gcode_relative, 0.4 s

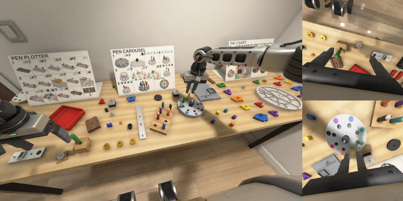R 520 -336 886, 1 0 -100, 27 96 0, 21. L 331 297 922, 0 0 -100, 0 100 0, 110. Base. Head -12 45. Camera 120 -17 1267, 69 -15 -71, -21 -98 0

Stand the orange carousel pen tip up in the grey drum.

T1 G91 G1 X-36.7 Y68.9 Z14.1
